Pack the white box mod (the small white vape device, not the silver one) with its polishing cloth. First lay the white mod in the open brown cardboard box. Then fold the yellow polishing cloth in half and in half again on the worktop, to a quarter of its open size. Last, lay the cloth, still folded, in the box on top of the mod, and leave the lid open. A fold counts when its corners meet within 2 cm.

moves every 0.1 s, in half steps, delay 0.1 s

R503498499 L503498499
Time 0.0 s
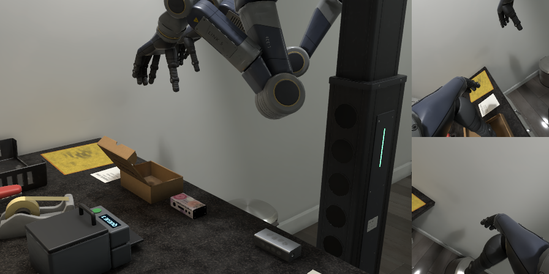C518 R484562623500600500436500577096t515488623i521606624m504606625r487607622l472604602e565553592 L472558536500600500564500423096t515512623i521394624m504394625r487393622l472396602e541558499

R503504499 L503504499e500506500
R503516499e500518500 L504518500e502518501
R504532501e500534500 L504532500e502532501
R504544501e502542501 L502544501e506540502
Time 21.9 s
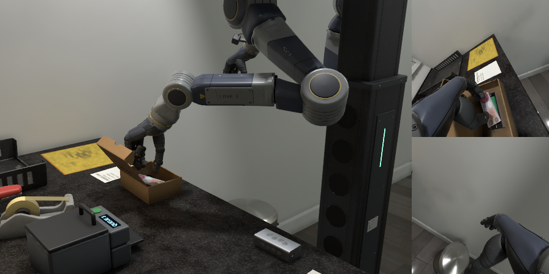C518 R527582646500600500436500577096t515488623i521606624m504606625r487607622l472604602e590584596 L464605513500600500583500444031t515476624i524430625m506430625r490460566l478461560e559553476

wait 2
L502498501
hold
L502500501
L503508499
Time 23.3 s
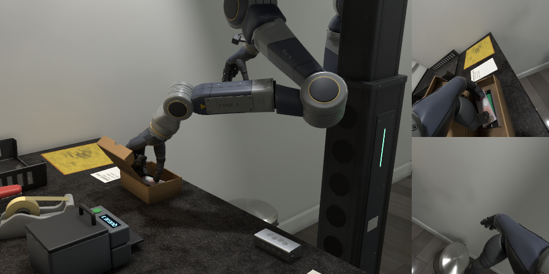C518 R527582646500600500436500577096t515488623i521606624m504606625r487607622l472604602e590584596 L465611513500600500579500439031t515476624i524430625m506430625r490460566l478461560e559555478

L509502499500518500500e497504501
L510502502500518500500e495498496
L510502502500518500500t500502500
L509502499500518500500t501502501
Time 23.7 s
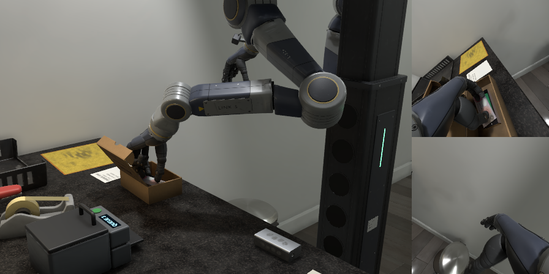C518 R527582646500600500436500577096t515488623i521606624m504606625r487607622l472604602e590584596 L467611513499600500570501429031t515476624i523430625m506430625r490460566l478461560e558555477

L509502499500516500500
Lt500502501
Lt500503500
hold
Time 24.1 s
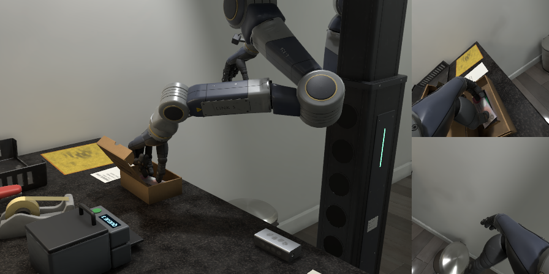C518 R527582646500600500436500577096t515488623i521606624m504606625r487607622l472604602e590584596 L467611513500600500565500424031t515476624i524430625m506430625r490460566l478461560e557554475

hold
L503496499t500506501i500498500m500498500e500504504
L503490499t500509501i500494500m500495500e503510510
L499488497498490499500t500506500i500495500e504510512
L495492496497480497500t500502499m500496500
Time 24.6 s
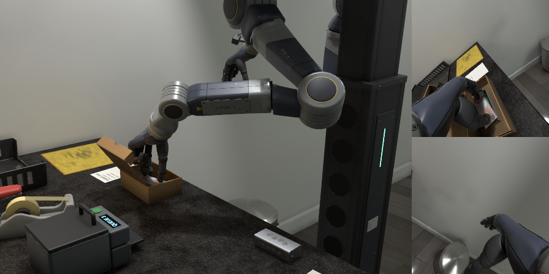C518 R527582646500600500436500577096t515488623i521606624m504606625r487607622l472604602e590584596 L467610513500600500567500426043t515483625i524425625m506426625r490460566l478461560e558556477

L494496498499476497500t500501499i500497500m500497500
L494502498498478499500i500498500
L498506499498486499500
L500508500
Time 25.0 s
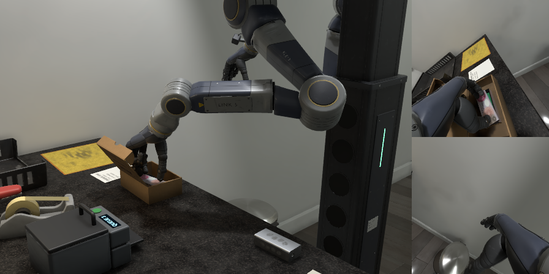C518 R527582646500600500436500577096t515488623i521606624m504606625r487607622l472604602e590584596 L466610512502600498577498437046t515484624i524423625m506423625r490460566l478461560e559557479

L502506501
L502504501
hold
hold
L503504499501500503500
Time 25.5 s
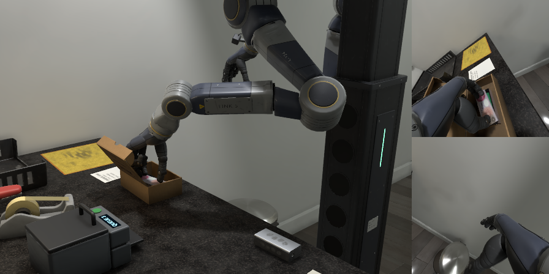C518 R527582646500600500436500577096t515488623i521606624m504606625r487607622l472604602e590584596 L466611513502600499578498438046t515484624i523423625m506423625r490460566l478461560e559558480

L503506497504500506500
hold
hold
Lt500500501
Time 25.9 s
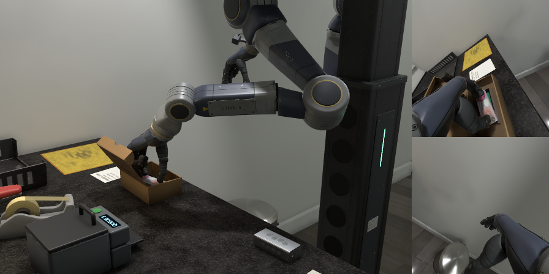C518 R527582646500600500436500577096t515488623i521606624m504606625r487607622l472604602e590584596 L466611512499600500578501438046t515484624i523423625m506423625r490460566l478461560e561558481

hold
hold
L502506501500504500500
L504506501500510500500
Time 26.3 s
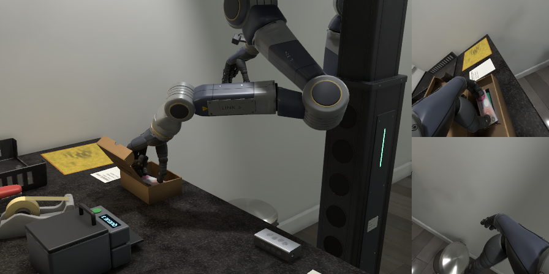C518 R527582646500600500436500577096t515488623i521606624m504606625r487607622l472604602e590584596 L466611513499600500578501437046t515483624i524423625m506423625r490460566l478461560e560558481

L504506500502512501500
L504506500502510501500
L504506500500510500500
L504506500500510500500
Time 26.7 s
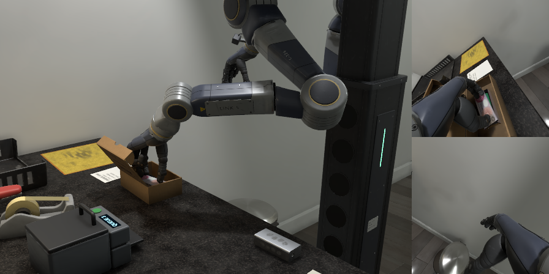C518 R527582646500600500436500577096t515488623i521606624m504606625r487607622l472604602e590584596 L467611513500600500573501431045t515483624i524423625m506423625r490460566l478461560e559557479

L504506500502512501500
L504506500501512503500t500502500
L504506500499510502500
L504506500500508500500
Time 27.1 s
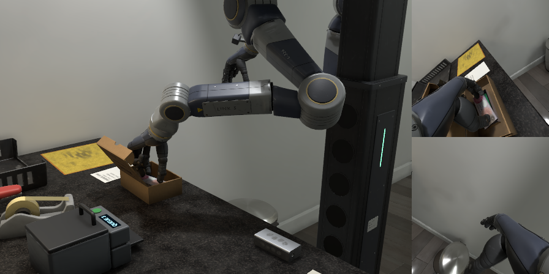C518 R527582646500600500436500577096t515488623i521606624m504606625r487607622l472604602e590584596 L467611513499600500567501426045t515482624i524423625m506423625r490460566l478461560e558556477

L503506499502506501500
Lt501503501
hold
Lt500503501
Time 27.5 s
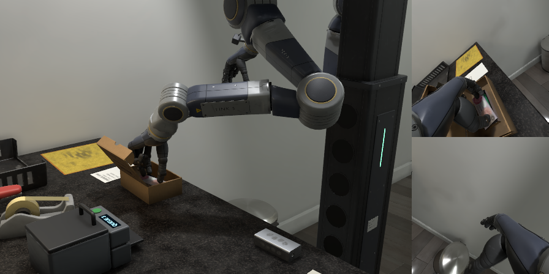C518 R527582646500600500436500577096t515488623i521606624m504606625r487607622l472604602e590584596 L467611513499600501564501424045t515483625i524423625m506423625r490460566l478461560e557556477

hold
Lt500504500
L503506497
L503494497
L505478498500500500500t500505500i500498500m500498500
L503470499495500507500t500502500e511498506
L501472498489500513500i500498500m500497500e523512525
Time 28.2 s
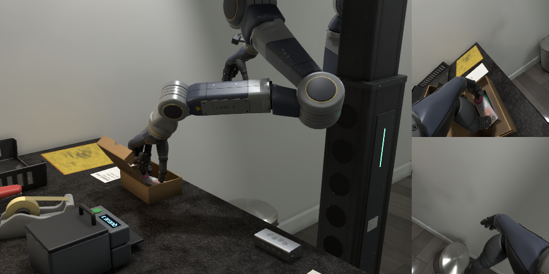C518 R526582646500600500436500577096t515488623i521606624m504606625r487607622l472604602e590584596 L468609513500600500564501423049t515486625i524422625m506422625r490460566l478461560e558555476

L503480497484500520500i500498500e532510533
L503488497481500523500t500501500i500498500m500498500e538500529
L501492496478500524500t500502500i500497500m500498500
L500494494478500524500t500501500i500498500
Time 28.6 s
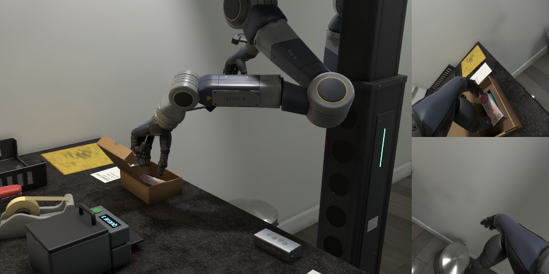C518 R527582646500600500436500577096t515488623i521606624m504606625r487607622l472604602e590584596 L467604512486598489564500423053t515487625i524420625m506419625r490460566l478461560e564556482

L502494494481498523500t500502500i500497500m500497500
L501494496484498520500i500499500m500498500
L501496498488500515500t500502500i500498500m500498500
L501498498492502510500
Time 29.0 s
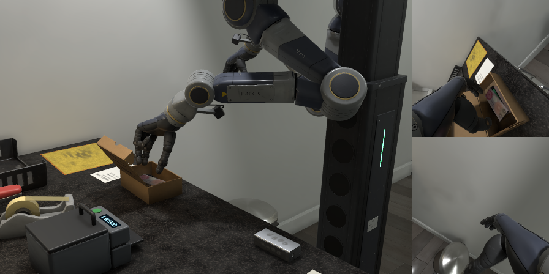C518 R527582646500600500436500577096t515488623i521606624m504606625r487607622l472604602e590584596 L466603510470592474565500424057t515489625i524417625m507417625r490460566l478461560e572554488

L503498499495500507500
hold
L502500501500500500500
L500500500
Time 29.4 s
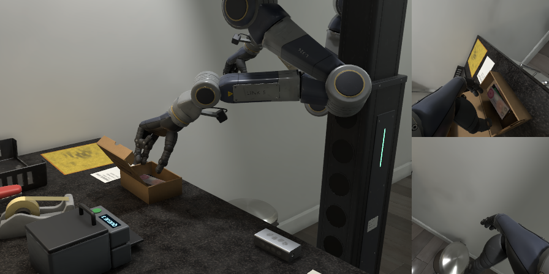C518 R527582646500600500436500577096t515488623i521606624m504606625r487607622l472604602e590584596 L466602510465589470565500424059t515490625i524416625m507416625r490460566l478461560e575553490

hold
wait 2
Lt500501500
Lt500504500i499495501m499508498
Lt500511501i496488501m498522487
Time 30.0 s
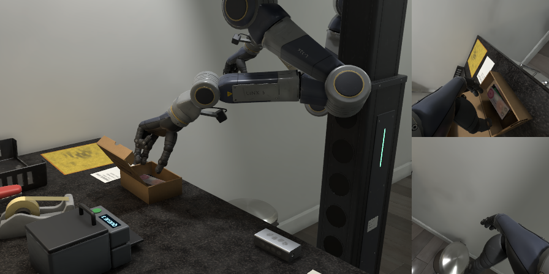C518 R527582646500600500436500577096t515488623i521606624m504606625r487607622l472604602e590584596 L466603510465589471565500424060t515491625i524415625m506416625r490460566l478461560e574554490

Lt500517499i494483499m499537466
Lt500517498i494485497m501530460
Li495491498m501515470
hold
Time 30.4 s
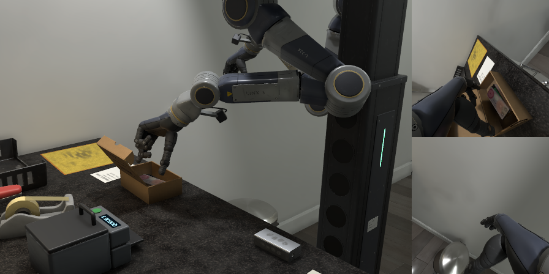C518 R527582646500600500436500577096t515488623i521606624m504606625r487607622l472604602e590584596 L466603510465589471565500424067t515507624i518398625m505453592r490460566l478461560e574554490

Lm500502493
Lm500500495
Lt500499501i500502501
L501502498t500493502i500507502m500500498r500500499l501500499
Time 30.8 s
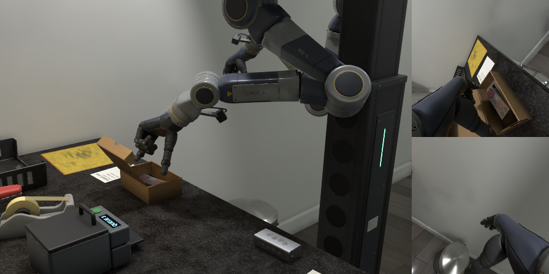C518 R527582646500600500436500577096t515488623i521606624m504606625r487607622l472604602e590584596 L466603510465589471565500424071t515512623i515396624m506457576r490460566l478461560e574554490

L499504497t500495501i500503501m500500499r500499500l501500500
L499504497t500497501r500499500
L499502497t500497500i500501500r500500501
L499502497t500493502i500509502m500500499r500500499l500500499
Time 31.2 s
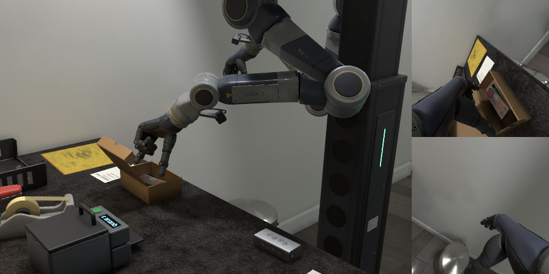C518 R527582646500600500436500577096t515488623i521606624m504606625r487607622l472604602e590584596 L466603510465589471565500424064t515507625i515399625m506457574r490459566l479461560e574554490

L499504497t500498500i500503500m500500501r500501500l500500499
L499504497m500500501
L499502497t500493501i500505501m500500499r500500498l500500499
L497502497t500499499i500502499m500499500r500499500l500500501
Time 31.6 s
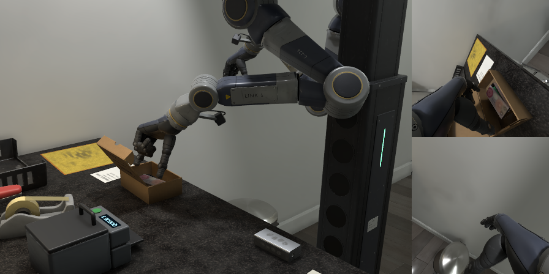C518 R527582646500600500436500577096t515488623i521606624m504606625r487607622l472604602e590584596 L465604509465589471565500424058t515503625i515404626m506457574r490460566l479461559e573554490

L497504497t500499499l500500501
L499504497i500499499m500500501r500500501
L499504497t500498500i500504500
L499504497t500496500i500505500
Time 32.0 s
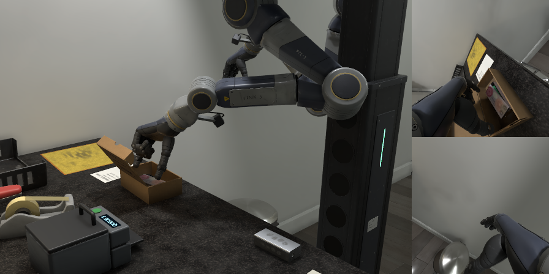C518 R527582646500600500436500577096t515488623i521606624m504606625r487607622l472604602e590584596 L464605509465589471565500424054t515501625i515407625m506456574r490460566l479461560e573555489

L499504497t500496500
L499506497t500497500i500504500
L497510497t500492500i500505500
L496514494t500496500i500505500
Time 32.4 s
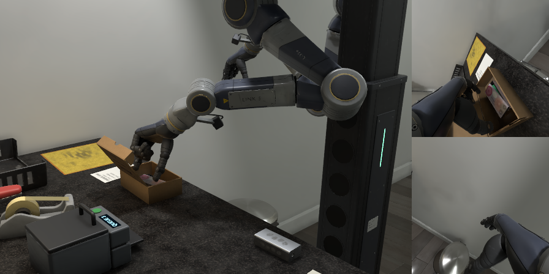C518 R527582646500600500436500577096t515488623i521606624m504606625r487607622l472604602e590584596 L464607508465589471565500424046t515496625i515413625m506456575r490460566l479461560e572555489

L496514494t500492500i500505500
L496514494t500497500i500504500
L495514496t500492500i500505500
L495512496t500497500i500504500
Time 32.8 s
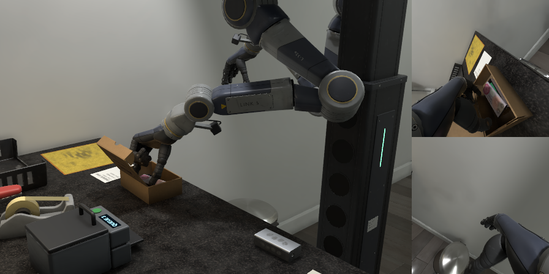C518 R527582646500600500436500577096t515488623i521606624m504606625r487607622l472604602e590584596 L462610507465589471565500424036t515489625i515419625m506456575r490460566l479461560e571556488

L497510497t500497500i500504500
L499508497t500497500
L501506498t500499500
Lt501491499i501510499m500500498r500500499l500500499
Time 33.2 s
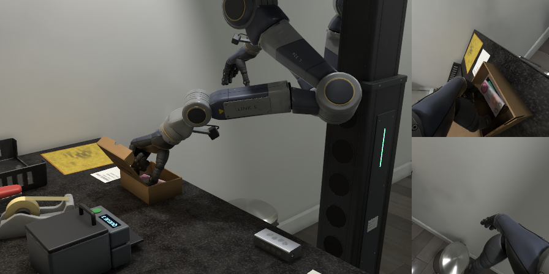C518 R527582646500600500436500577096t515488623i521606624m504606625r487607622l472604602e590584596 L461613506465589471565500424029t515484625i515424625m506457574r490460566l479461560e569557488

L504500501t500498500i500502500m501500500r499500500l501500500
L507498505i500498500
L509498505m500500501r500500501
L507500505
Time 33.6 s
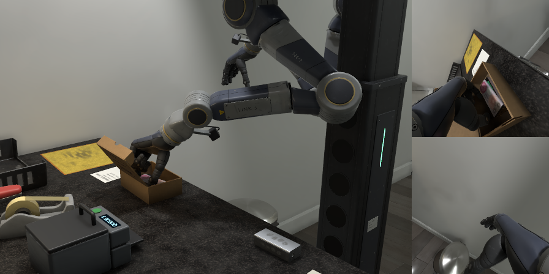C518 R527582646500600500436500577096t515488623i521606624m504606625r487607622l472604602e590584596 L462613507465589471565500424025t515481625i516426625m507457574r490460566l479461560e570557489

L507500505
L507500505
L506500502
L504498501
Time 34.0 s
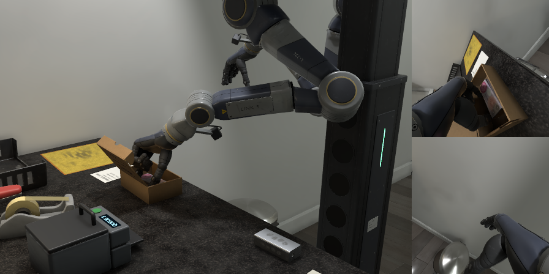C518 R527582646500600500436500577096t515488623i521606624m504606625r487607622l472604602e590584596 L463613508465589471565500424026t515482625i516424625m506457574r490460566l479461560e571556489

hold
Li499500500
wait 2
L501494498
L501488498
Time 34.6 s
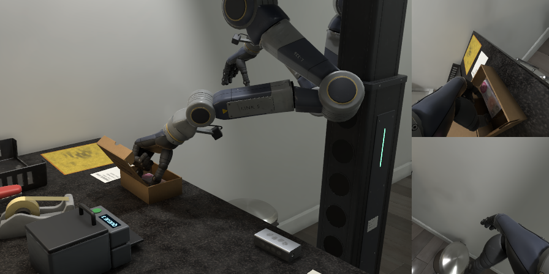C518 R527582646500600500436500577096t515488623i521606624m504606625r487607622l472604602e590584596 L463612508465589471565500424026t515482625i515424625m506457574r490460566l479461560e571556489

L502482501
L507478505501500498500
L511478506507500492500
L512478509512500485500
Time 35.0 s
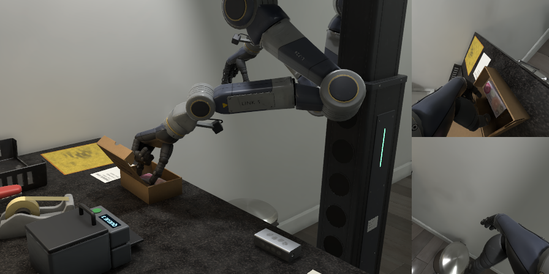C518 R527582646500600500436500577096t515488623i521606624m504606625r487607622l472604602e590584596 L465608509468591473565500424026t515482625i515424625m506457574r490460566l479461560e571555488

L513486511518500479500
L512492513522500476500
L512496513520500475500e470510483
L512496513521500473500
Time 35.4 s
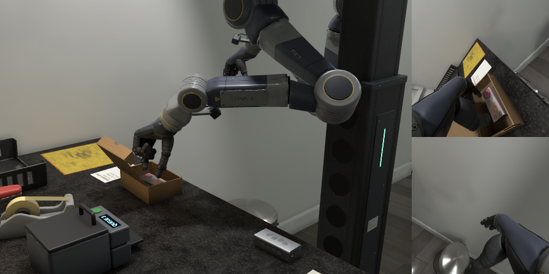C518 R527582646500600500436500577096t515488623i521606624m504606625r487607622l472604602e590584596 L468606512484598486565500424026t515482625i515424625m506457574r490460566l479461560e566556484

L512496513522500474500
L513496511522500476500
L513496511518500479500
L511498510515500482500
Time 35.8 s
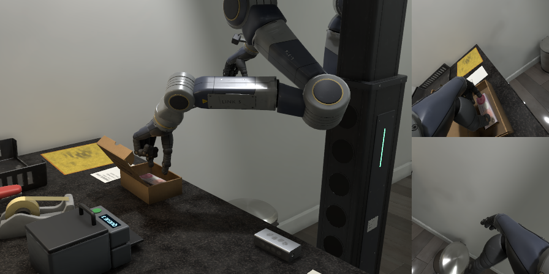C518 R527582646500600500436500577096t515488623i521606624m504606625r487607622l472604602e590584596 L471606515501600501565500424026t515482625i515424625m506457574r490460566l479461560e561557480

L508506507512500485500
L507516505508500490500
L508522503
L506526502
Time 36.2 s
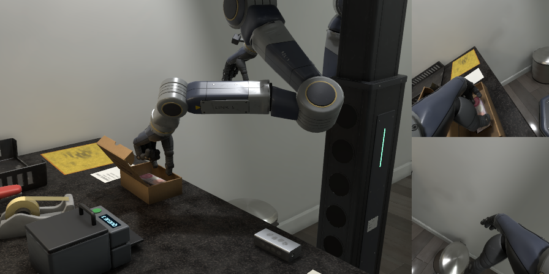C518 R527582646500600500436500577096t515488623i521606624m504606625r487607622l472604602e590584596 L472608517511599509565500424026t515482625i515424625m506457574r490460566l479461560e557558479

L504526501
L502520501
L502512501500500500500
L501504498
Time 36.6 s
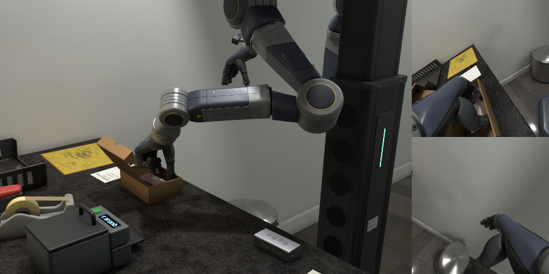C518 R527582646500600500436500577096t515488623i521606624m504606625r487607622l472604602e590584596 L473613517511599509565500424026t515482625i515424625m506457574r490460566l479461560e558559480

L499498497
L497498497
hold
L501498498
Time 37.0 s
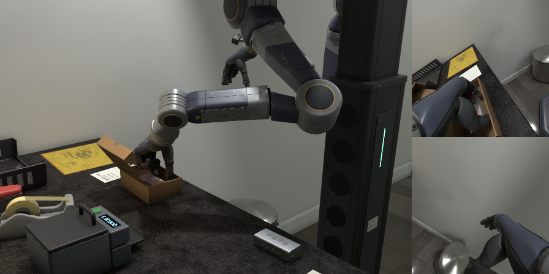C518 R527582646500600500436500577096t515488623i521606624m504606625r487607622l472604602e590584596 L472613517511599509565500424026t515482625i515424625m506457574r490460566l479461560e557559480

L501498498
hold
hold
L504496501
L503488503t500502500i500499500
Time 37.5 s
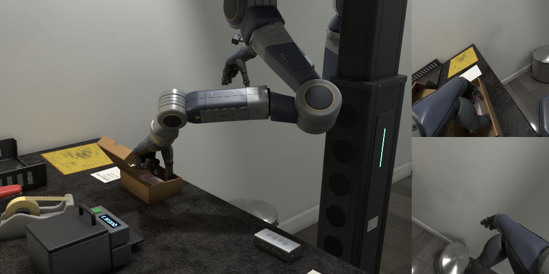C518 R527582646500600500436500577096t515488623i521606624m504606625r487607622l472604602e590584596 L472613517511599509565500424026t515482625i515424625m506457574r490460566l479461560e557559480

L504470501
L501454503500498500500t500504500i500497500
L494444511499492502500t500504500i500496500
L485444522499484504500
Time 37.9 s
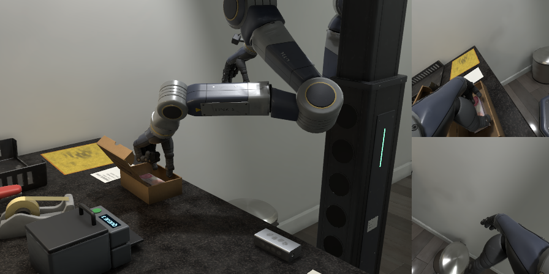C518 R527582646500600500436500577096t515488623i521606624m504606625r487607622l472604602e590584596 L472606517510599509566500425030t515485625i515422625m506457574r490460566l479461560e557558479

L477462534498474506500t500505500i500495500
L470482540496468505500t500503500i500497500
L469490544496466505500t500505500i500495500
L469490544497466508500
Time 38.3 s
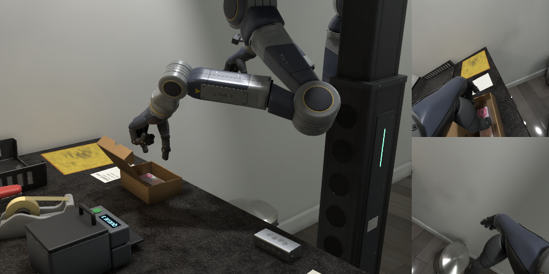C518 R527582646500600500436500577096t515488623i521606624m504606625r487607622l472604602e590584596 L467599524506599508578501437037t515489625i515417625m506457574r490460566l479461560e556561481

L469488544497466508500t500505500i500495500
L467488543495466507500t500504500i500496500
L467490543495466507500t500505500i500495500
L467490543495466507500t500505500i500496500
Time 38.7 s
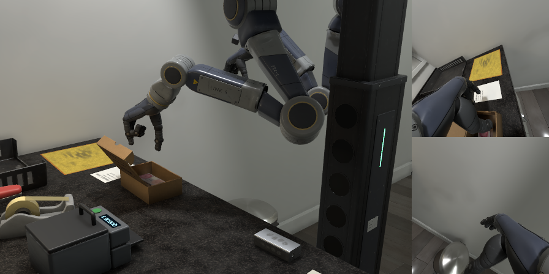C518 R527582646500600500436500577096t515488623i521606624m504606625r487607622l472604602e590584596 L459597534499600506591503460045t515494625i515412625m506457574r490460566l479461560e550571490

L468492541495466507500t500505500i500496500
L468492541495466507500t500505500i500495500
L466496541497464508500
L462498539498464506500t500504500i500496500
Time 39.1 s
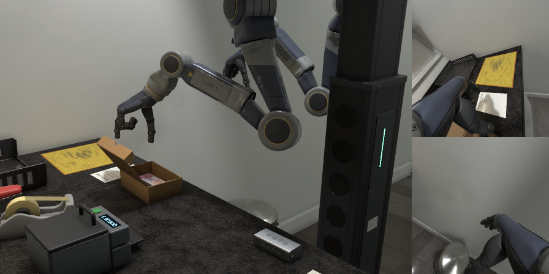C518 R527582646500600500436500577096t515488623i521606624m504606625r487607622l472604602e590584596 L451595543493600502599507485054t515500625i515406625m506457574r490460566l479461560e541580503

L461502537496466505500
L461504537496466505500t500504500i500497500
L461506537499466504500
L458506538499466504500t500503500i500497500
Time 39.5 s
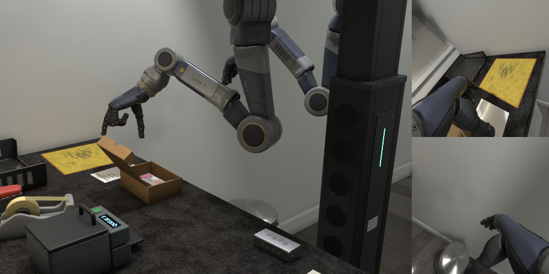C518 R527582646500600500436500577096t515488623i521606624m504606625r487607622l472604602e590584596 L440596553489599498598511515062t515506625i515401625m506457574r490460566l479461560e530586525

L458506538498466506500
L459506536498464506500t501503499i501497499
L459506536499464504500t500503499
L461506537499466504500t500504499i500495498
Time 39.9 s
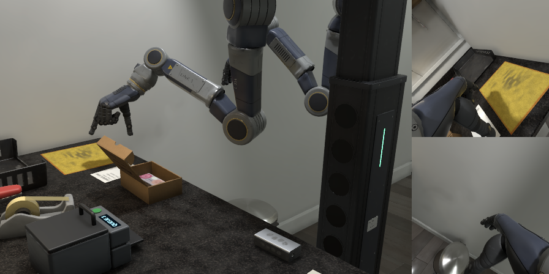C518 R527582646500600500436500577096t515488623i521606624m504606625r487607622l472604602e590584596 L431598562488599493590514541065t515509624i515400625m506457574r490460566l479461560e523584544

L464506534499470504500
L468504529499474504500
L477502521499480504500
L486500514500488504500
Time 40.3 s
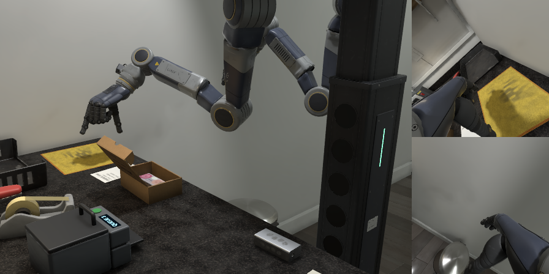C518 R527582646500600500436500577096t515488623i521606624m504606625r487607622l472604602e590584596 L423599568487599490580516558069t515512623i515399625m506457574r490460566l479461560e517580555

L493500506501494503500
hold
hold
hold
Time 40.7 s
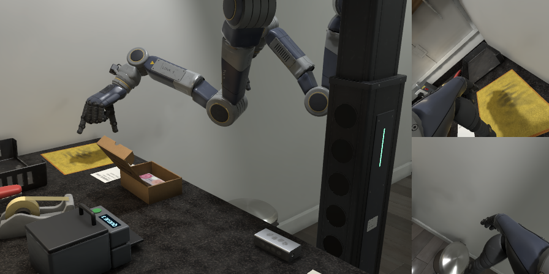C518 R527582646500600500436500577096t515488623i521606624m504606625r487607622l472604602e590584596 L421599570486598489576517563069t515512623i515399625m506457574r490460566l479461560e515579558

hold
L487514500504502495500
L472530500509504488500
L461544502512506485500
L456550503512506485500e466480524
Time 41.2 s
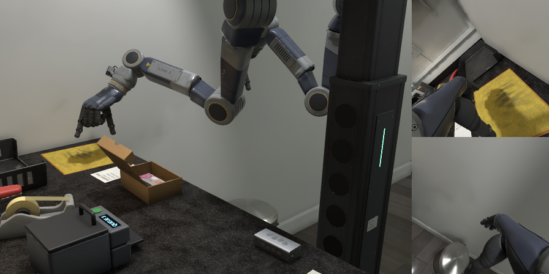C518 R527582646500600500436500577096t515488623i521606624m504606625r487607622l472604602e590584596 L418603570491599492577512562069t515512623i515399625m506457574r490460566l479461560e513578560

L468550501510504489500
L483546500507504494500
L494538498503502497500
L503530499
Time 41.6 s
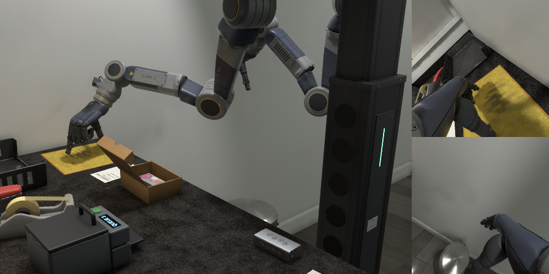C518 R526582646500600500436500577096t515488623i521606624m504606625r487607622l472604602e590584596 L410615571500600500580500560069t515512623i515399625m506457574r490460566l479461560e507575562

L515518506499498502500
L527504514499496502500
L535502520500494500500i500496499
L536502518i501495498
